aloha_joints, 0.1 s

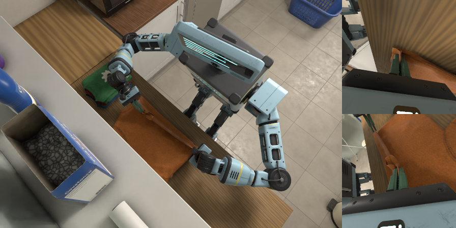R joints 60 60 -32 116 109 -74 151, 429 -205 982, 0 77 -64, 93 -23 -28, 3. L joints 95 53 -76 119 105 -78 -24, 378 149 938, -26 -43 -86, 96 0 -29, 3. Torso joints 431. Base. Camera 697 253 2134, -29 -26 -92, -69 72 2
[1.663, 0.926, -1.330, 2.069, 1.840, -1.361, -0.420, 0.03, 1.054, 1.049, -0.562, 2.016, 1.907, -1.285, 2.644, 0.02, 0.431, 0.000, 0.000, 0.000]

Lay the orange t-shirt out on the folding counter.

[1.655, 0.893, -1.336, 1.998, 1.880, -1.397, -0.446, 0.01, 1.084, 1.012, -0.614, 1.961, 1.852, -1.295, 2.754, 0.00, 0.431, 0.000, 0.000, 0.000]
